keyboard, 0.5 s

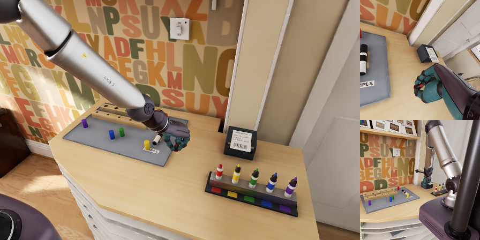R -13 517 543, 0 100 0, 88 0 48, 7, tips 15 35 124, 23 57 126, 5 57 125, -10 43 56, -22 42 51. Base. Camera 643, 0 59 80, 100 0 0

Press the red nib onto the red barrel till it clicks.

> d102 r15 s46 e9 x7 thumb -2 0 0
